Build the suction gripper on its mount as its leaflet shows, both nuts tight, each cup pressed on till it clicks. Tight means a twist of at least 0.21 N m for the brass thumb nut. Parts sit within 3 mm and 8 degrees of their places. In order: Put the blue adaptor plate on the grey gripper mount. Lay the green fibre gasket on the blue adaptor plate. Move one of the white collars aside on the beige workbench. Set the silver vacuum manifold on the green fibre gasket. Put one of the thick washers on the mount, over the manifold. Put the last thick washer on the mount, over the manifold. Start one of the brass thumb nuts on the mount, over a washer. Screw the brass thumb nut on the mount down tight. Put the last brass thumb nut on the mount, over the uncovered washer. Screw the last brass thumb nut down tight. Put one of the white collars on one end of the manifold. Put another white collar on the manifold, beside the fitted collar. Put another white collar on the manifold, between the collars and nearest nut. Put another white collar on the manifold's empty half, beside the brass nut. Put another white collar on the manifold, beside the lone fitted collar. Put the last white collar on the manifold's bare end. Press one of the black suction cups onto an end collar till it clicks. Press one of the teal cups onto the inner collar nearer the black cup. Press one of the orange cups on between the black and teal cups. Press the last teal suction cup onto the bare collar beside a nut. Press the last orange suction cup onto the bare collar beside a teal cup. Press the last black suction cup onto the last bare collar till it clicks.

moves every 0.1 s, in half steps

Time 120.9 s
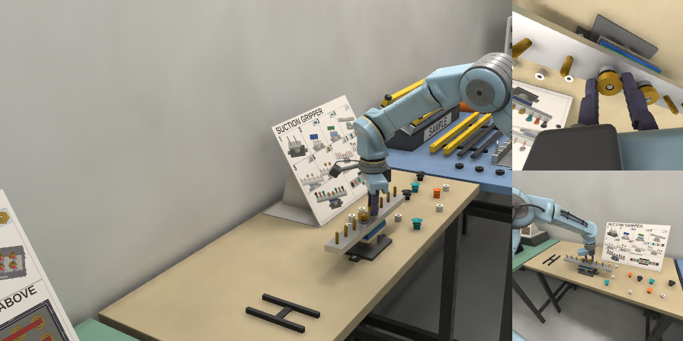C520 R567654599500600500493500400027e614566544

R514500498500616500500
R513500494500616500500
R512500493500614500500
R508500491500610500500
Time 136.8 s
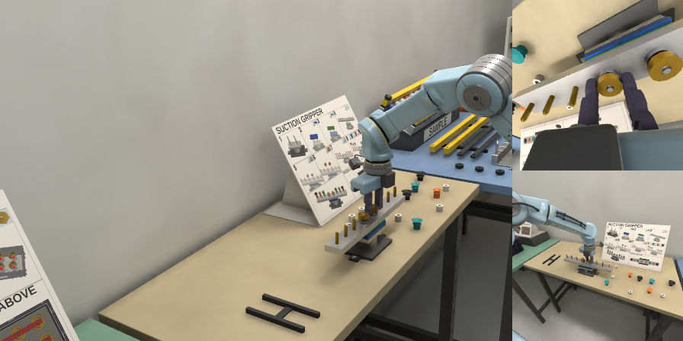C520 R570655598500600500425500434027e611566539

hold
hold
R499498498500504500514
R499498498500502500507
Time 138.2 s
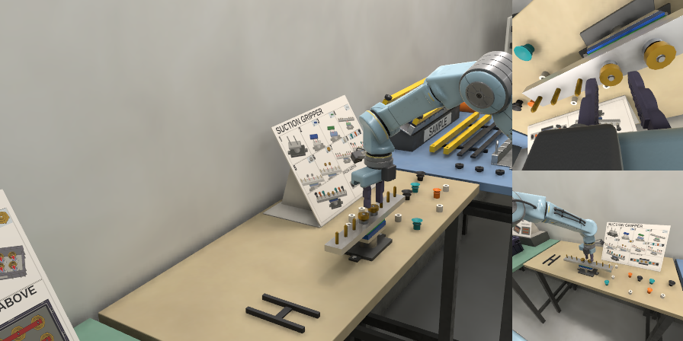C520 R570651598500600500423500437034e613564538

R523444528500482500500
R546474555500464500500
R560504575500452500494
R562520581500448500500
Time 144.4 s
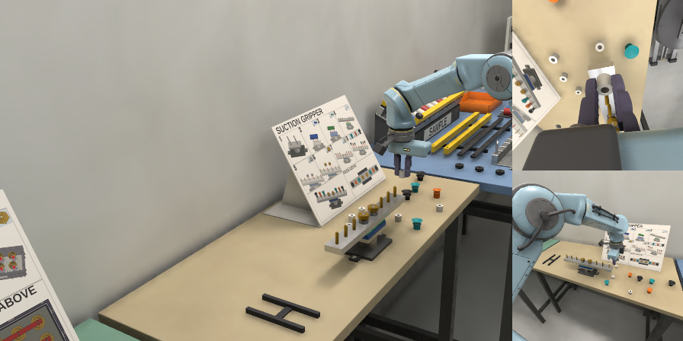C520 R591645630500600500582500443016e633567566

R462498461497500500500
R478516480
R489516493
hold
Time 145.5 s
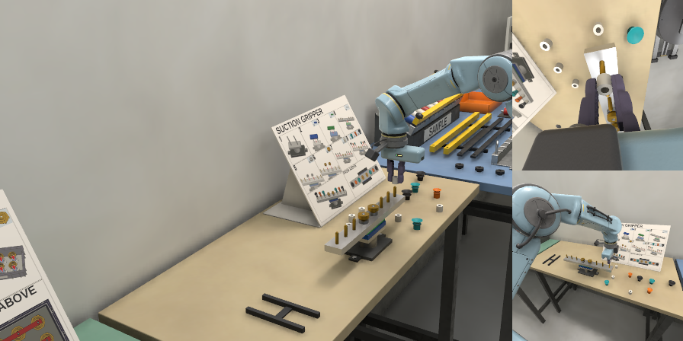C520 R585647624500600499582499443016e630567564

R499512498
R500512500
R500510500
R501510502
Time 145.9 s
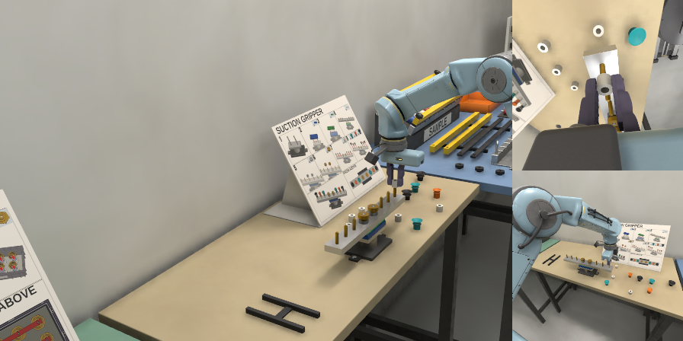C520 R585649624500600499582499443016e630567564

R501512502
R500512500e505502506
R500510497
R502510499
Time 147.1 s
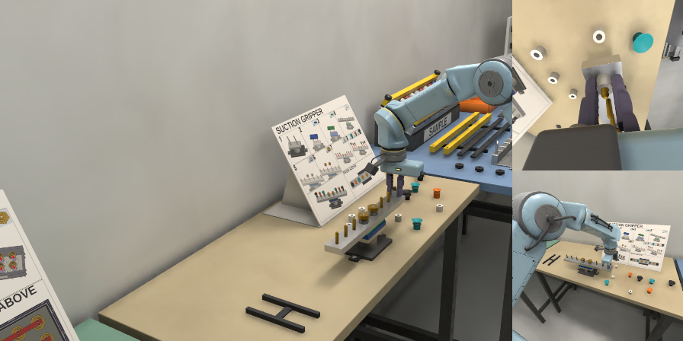C520 R585657624500600499582499443016e629570566

hold
hold
R500502500500500500514
R500502500500500500508
hold
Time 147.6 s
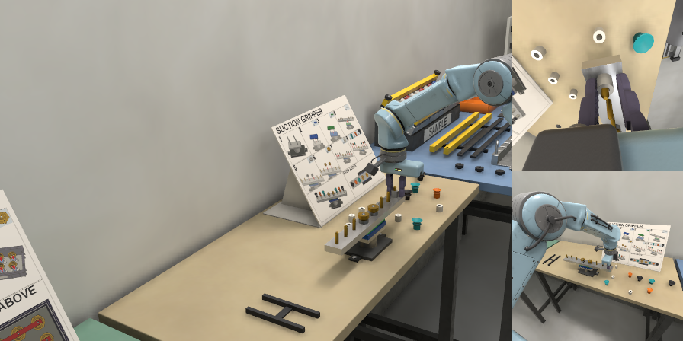C520 R585657624500600499582499443024e629570566

hold
hold
R498500501
R497488503
R497472503
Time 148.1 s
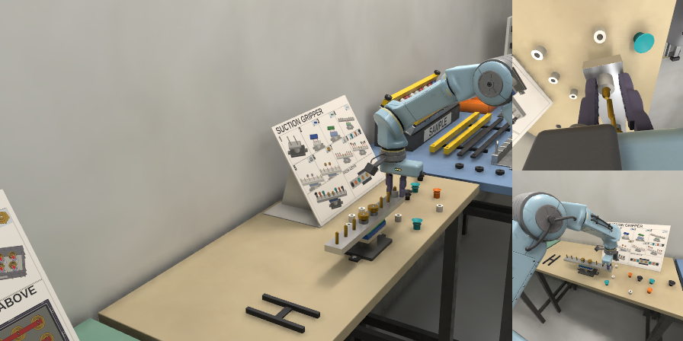C520 R584657624500600499582499443024e629570566

R511464507500494500500
R528466515500482500500
R550486526501468502504
R572520533501454502500
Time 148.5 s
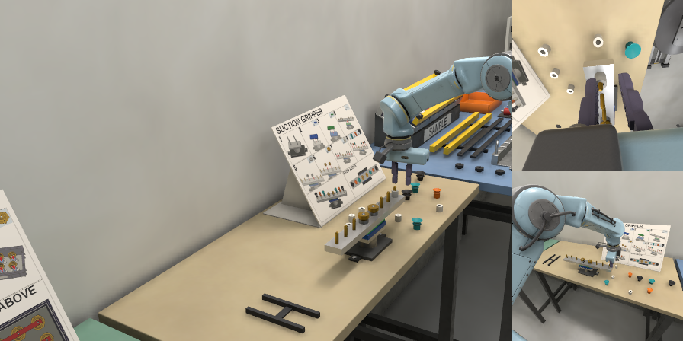C520 R590650627500600499589500454024e634567567

R585548539500448500500
R590558542502444499500
R586556540502446499500
R575550536500452500500
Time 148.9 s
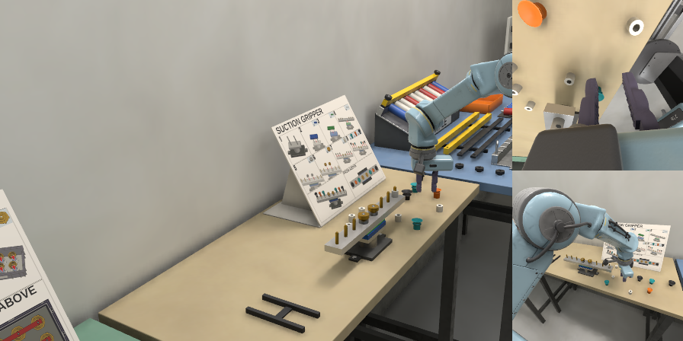C520 R609661636500600500600500493028e644569575

R561540529500460500500
R542526519500472500500
R525514511500482500500
R511508507
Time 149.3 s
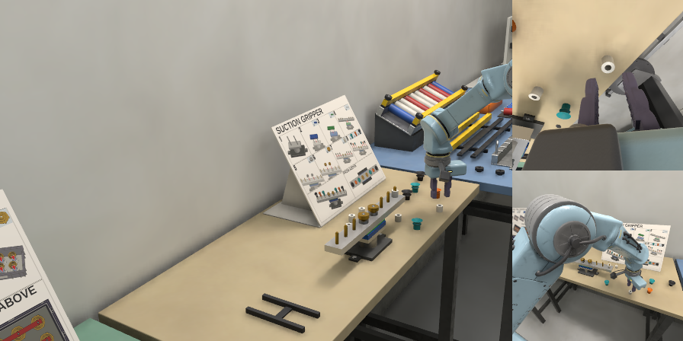C520 R619668641500600500599500517028e651572580

hold
hold
hold
R499512498
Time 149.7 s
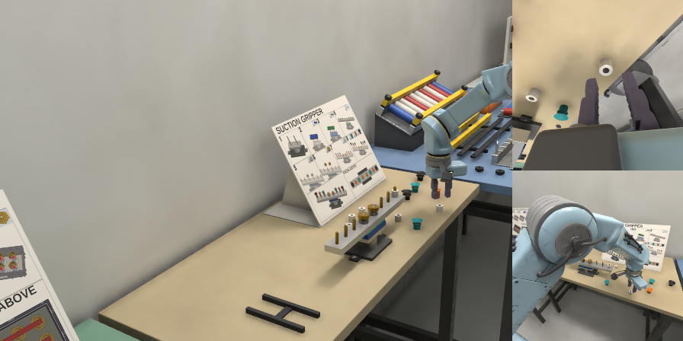C520 R619668641500600500598500517028e651572581

R497524497
R497530497
R500528497
R502526499
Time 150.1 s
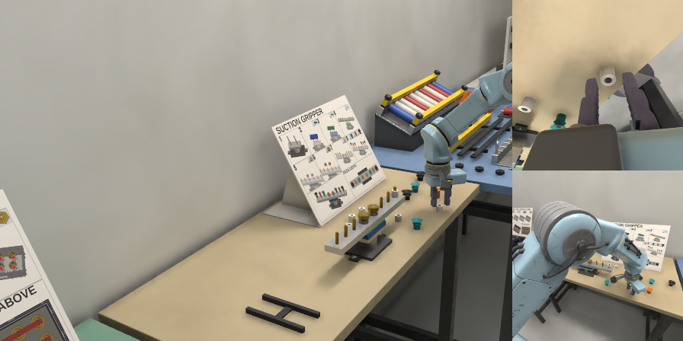C520 R619674641500600500599500517028e650575582

R500524500501500502492
R503514500
R507504502
hold
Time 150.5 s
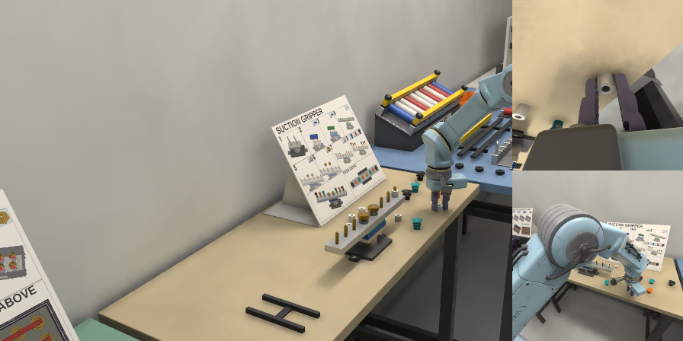C520 R620677641500600500599500517020e650576584

hold
R500500500500500500480
hold
hold
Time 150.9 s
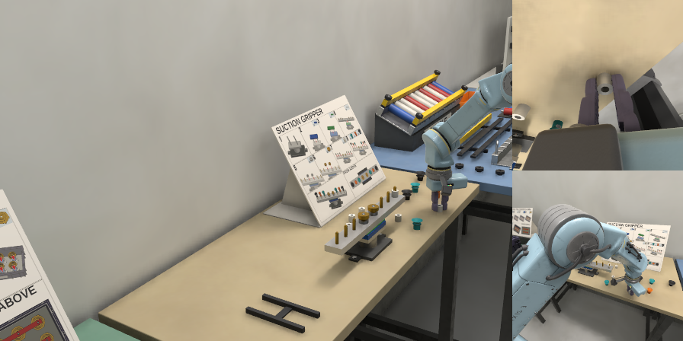C520 R620677641500600500599500517016e650576584

hold
hold
hold
R500482500
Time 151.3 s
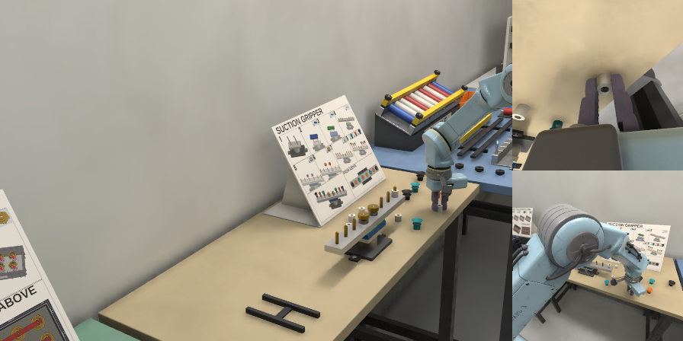C520 R620677641500600500599500517015e650576584

R499464498
R491446492e506474479
R476436484e501470473
R453436472e486470468
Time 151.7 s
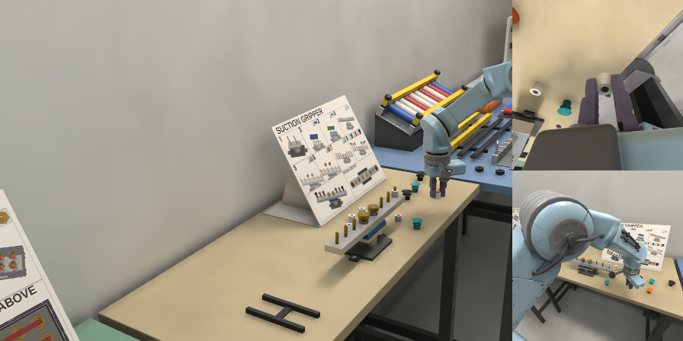C520 R616664638500600501599500517015e651570579

R434444459
R425448454
R427450454
R429452453
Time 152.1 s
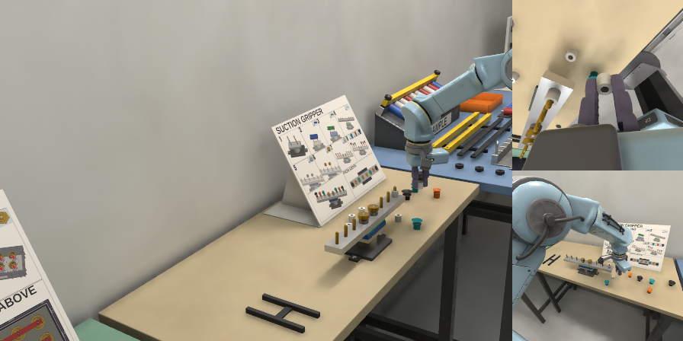C520 R600653628500600500599500517015e645565571

R426452452
R426452452
R426456455
R431472458
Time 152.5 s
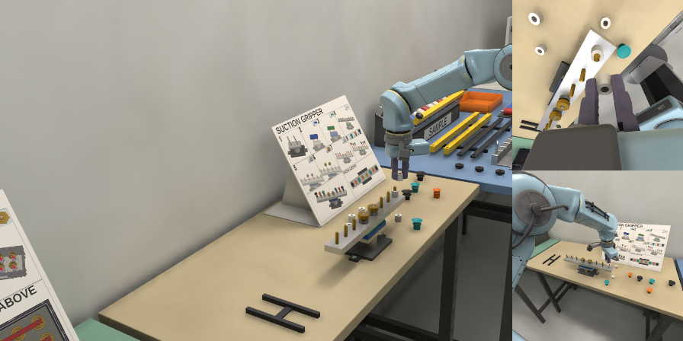C520 R586644619500600501599500517015e638562564

R439490462
R465512477
R487524490
R499520498
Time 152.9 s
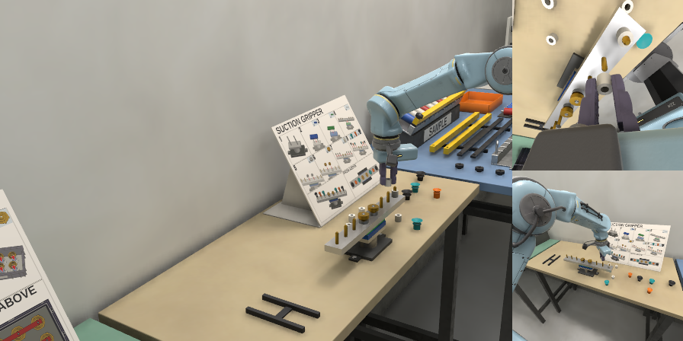C520 R578645614500600500599500517015e633564562

hold
hold
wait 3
R501504502
R503508500
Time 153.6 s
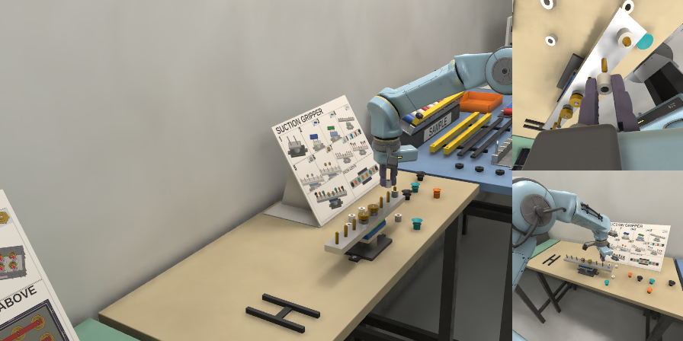C520 R578646614500600500599500517015e633564562

R503512500
R500510500
R500510500
R502512499
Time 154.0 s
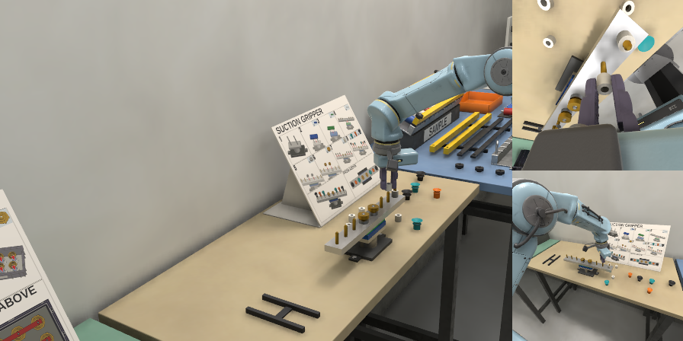C520 R578648614500600500599500517015e633564563

R502512499
R502512499
R500510500
R500512500
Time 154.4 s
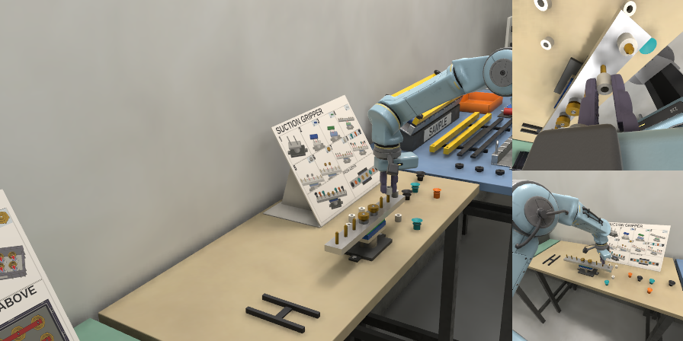C520 R578651614499600500598501517015e632565563

R500512500
R502512499
R500510500
R500510500
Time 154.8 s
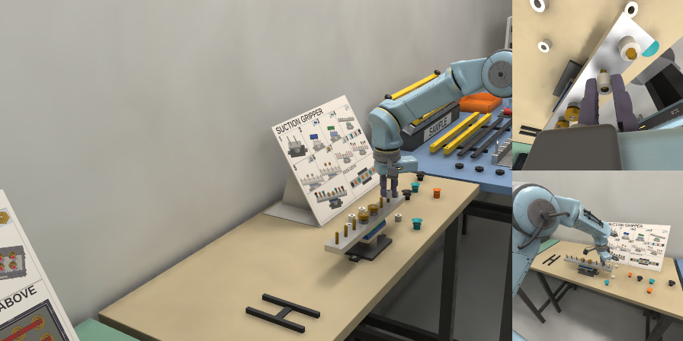C520 R578653614499600500598500517015e632566564

R500510500
R500510500
R500510500
R500512500
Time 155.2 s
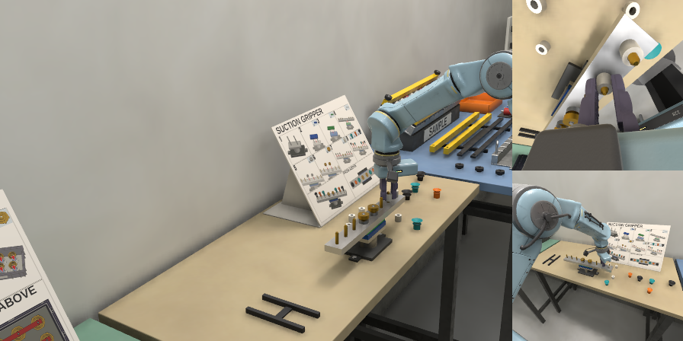C520 R578656614500600500599500517015e631567564

hold
hold
hold
R500500500500500500515
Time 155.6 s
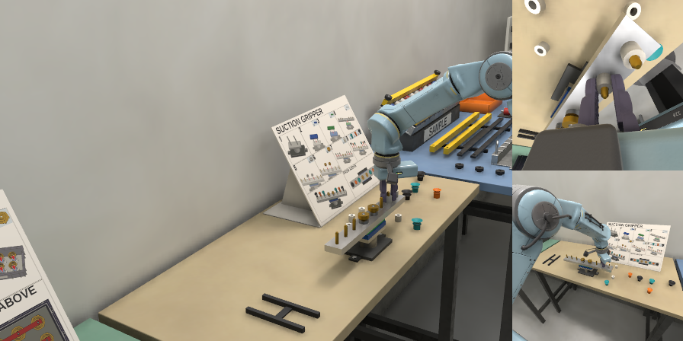C520 R578657614500600500599500517015e631567565

R500500500500500500508
hold
hold
hold
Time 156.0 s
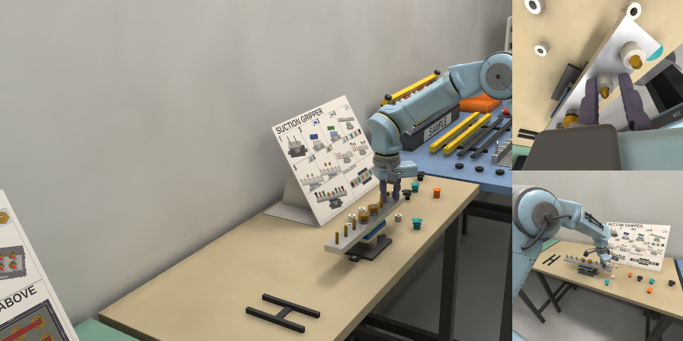C520 R578657614500600500599500517024e631567565

R497498500
R497490500500500500504
R497476500e509494498
R504464505497508500500
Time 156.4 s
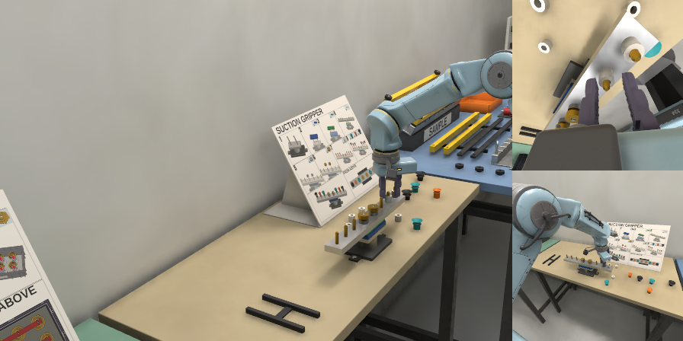C520 R578653614500600500599500517028e632566564

R513462513490522498500
R522468523480538498500
R529478531473552502500
R530486535470558504500
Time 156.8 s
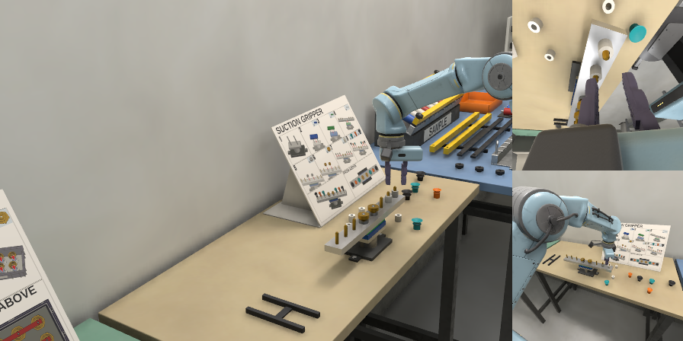C520 R582647618498599487599501490028e634568568

R529488538470560507500
R531494540471562512500
R528504539472560513500
R524524538476556515500
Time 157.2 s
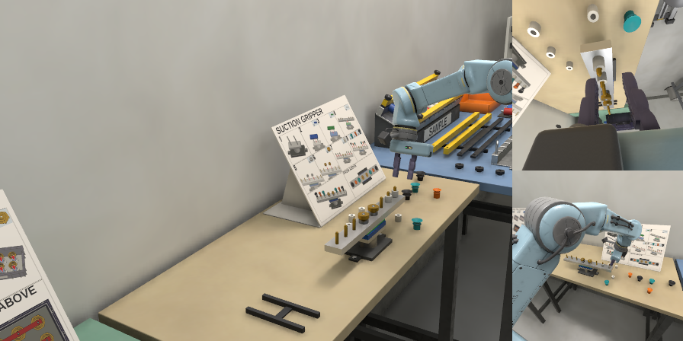C520 R589646628478592469581500442028e640573577

R522556539479552518500
R519572529486540514500
R511578517492522506500
R504568505497508503500
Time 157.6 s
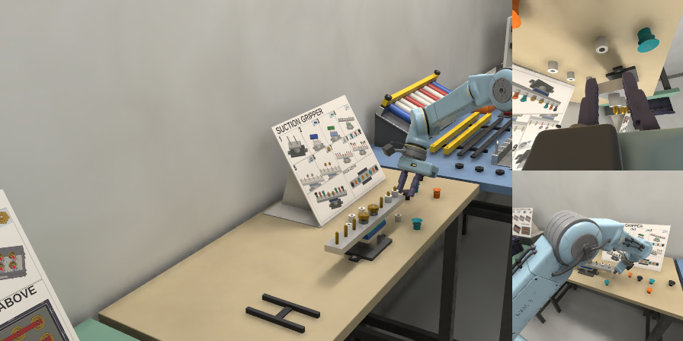C520 R592662633463587468564499423028e645579584

R503552500500502503500
R500528497
R499512498500500500500
hold
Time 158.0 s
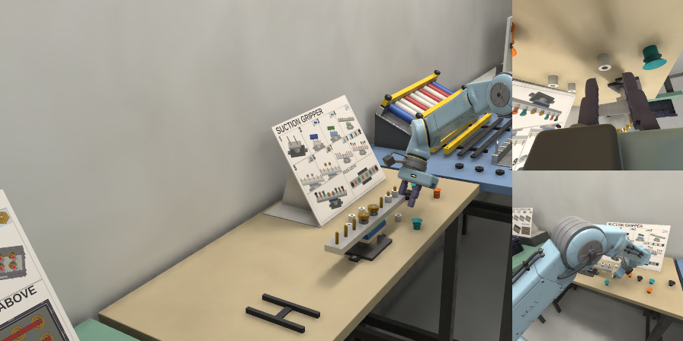C520 R592667633462587468564500423028e645582586

hold
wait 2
R496508498
R490518498e501510507
R489522496
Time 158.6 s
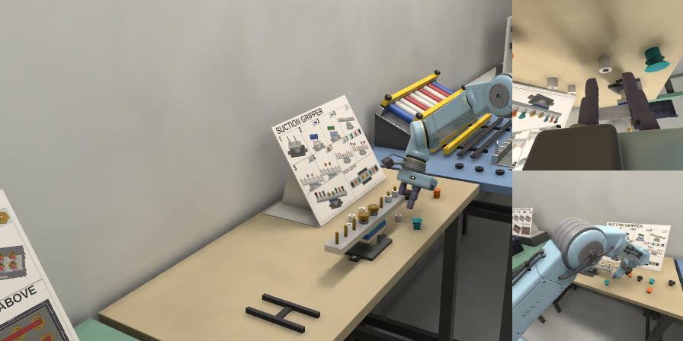C520 R591669632462587468564500423028e644584587

R491520495
R491520492
R491520492
R494518492
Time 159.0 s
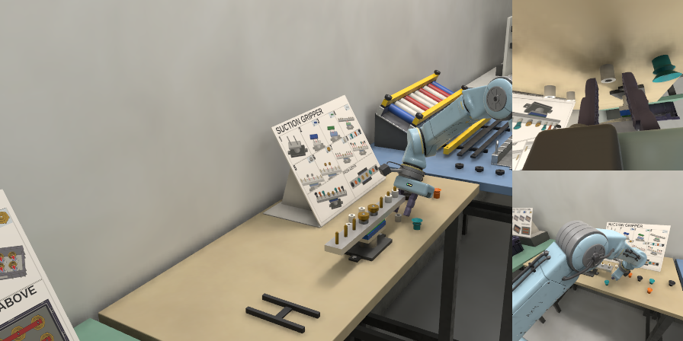C520 R589673631462587468564500423028e643586588

R494514492500500500492
R498508494
R503504495
hold
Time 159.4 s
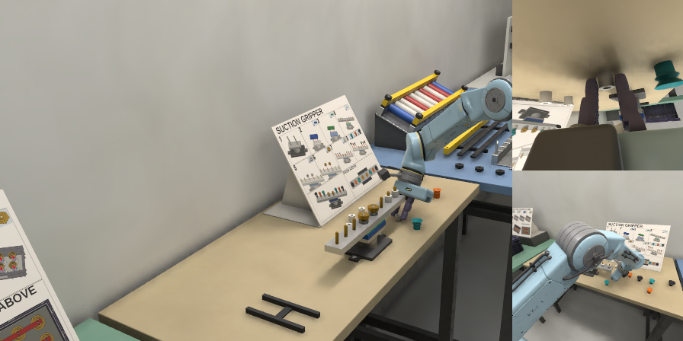C520 R589676630462587468564500423020e643586588

R502500499
hold
R500500500500500500480
hold
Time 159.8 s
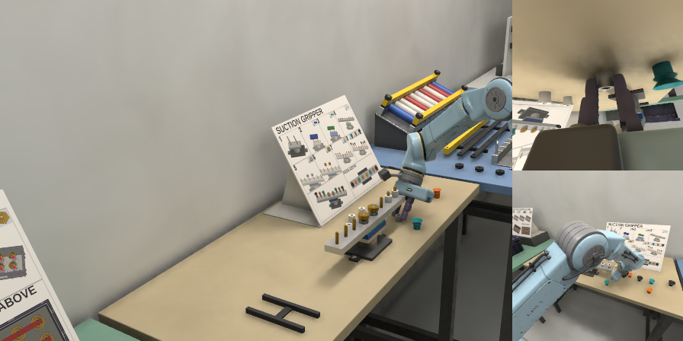C520 R589676630462587468564500423018e643586588

hold
hold
hold
hold
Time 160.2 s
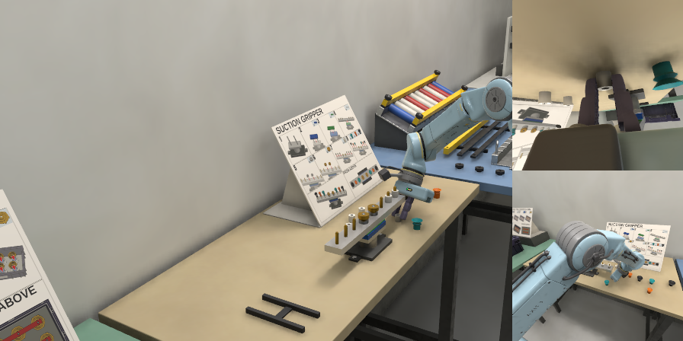C520 R589676630462587468564500423016e643586588

hold
hold
R505486503
R511470509
R517458514
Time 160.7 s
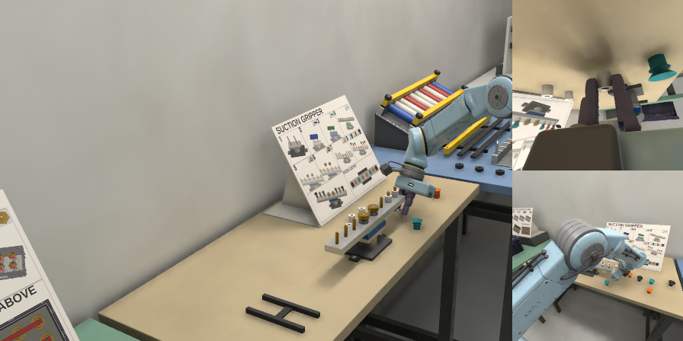C520 R591672631462587468564500423016e644584587

R517454514
R512444511
R504434505
R497420497
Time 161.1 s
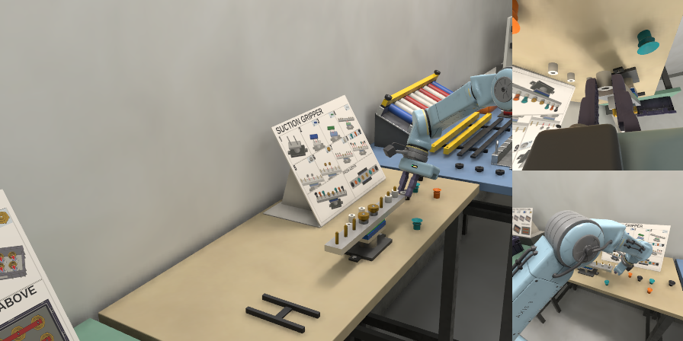C520 R593658633462587468564500423016e646579585

R487410485
R468424462
R450448440
R441468427
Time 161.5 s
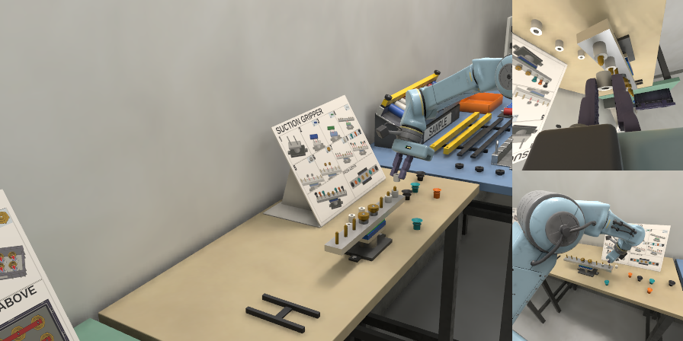C520 R586644625462587468564500423016e644570576

R443482425
R448492432
R456498441
R469508460
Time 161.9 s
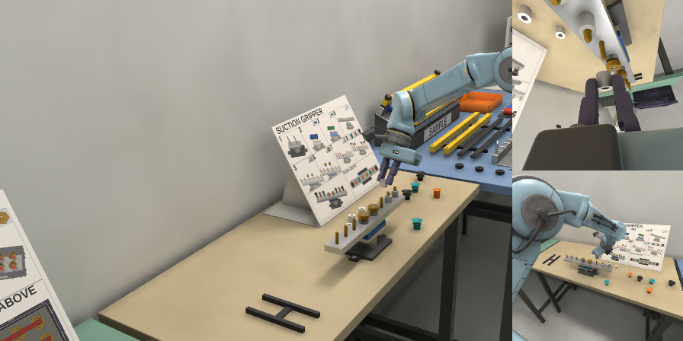C520 R574642609462587468564500423016e640564567

R486518480
R495516494
hold
hold
hold
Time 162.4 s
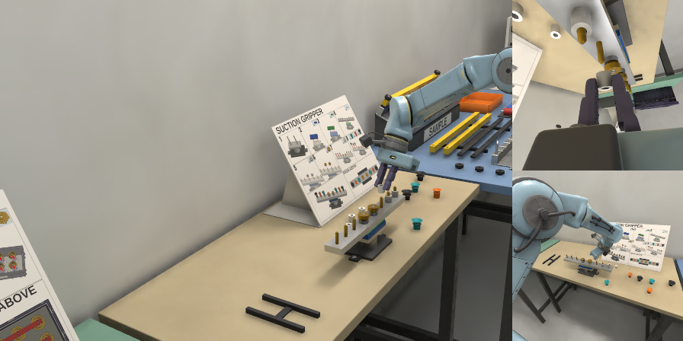C520 R573645607462587468564500423016e638564567

R502502499
R503508500
R501510502
R501510502
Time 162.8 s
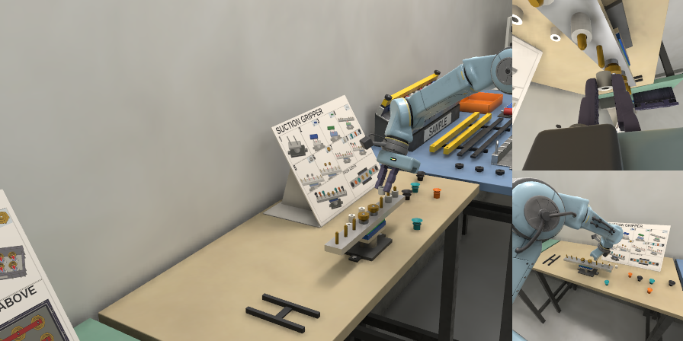C520 R573646607462587468564500423016e638565567

R503510500
R503512500
R500512500
R500510500
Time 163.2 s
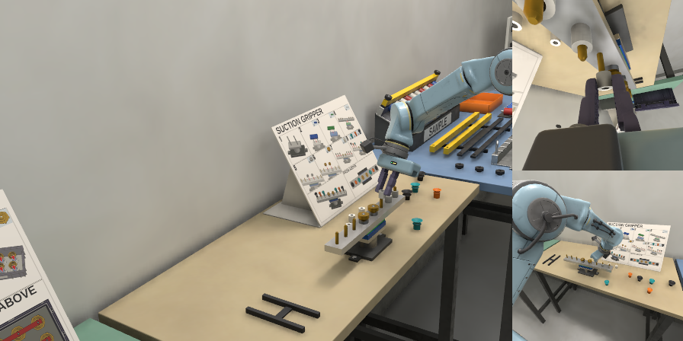C520 R573649607462587468564500423016e638566568

R500510500
R500512500
R502514499e505506509
R502512499e505504509
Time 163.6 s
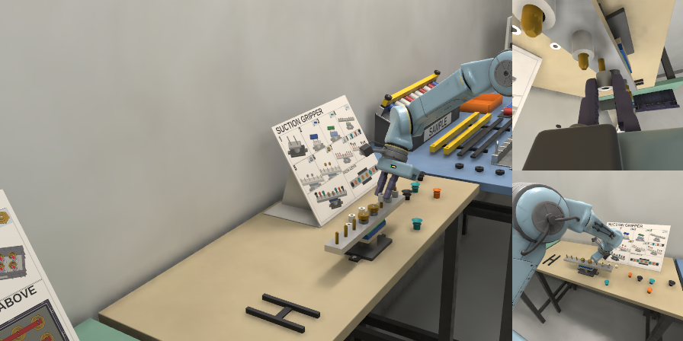C520 R573651607461587468564500423016e638566569

R503512500e500504506
R502512499
R502512499
R502512499
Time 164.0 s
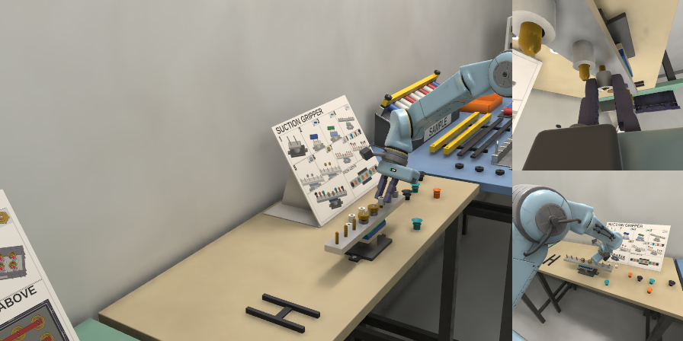C520 R573653607461587468564500423016e638567570

R502512499
R502512499
R502510499
hold
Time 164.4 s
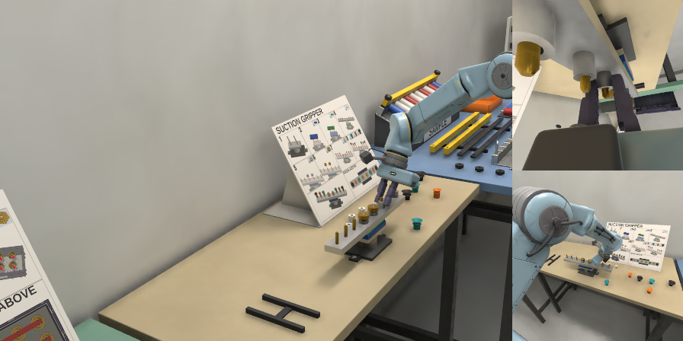C520 R573655607462587468564500423016e637568571

hold
R500500500
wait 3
R500500500500500500514
R500500500500500500508
hold
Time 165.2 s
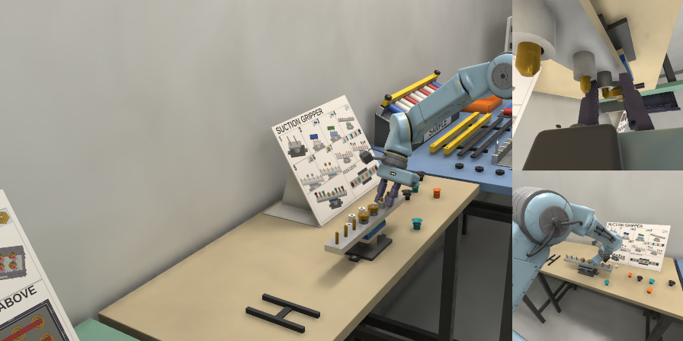C520 R573655607462587468564500423024e637568571

hold
hold
R500498500
R498496501500500500503
R498484501
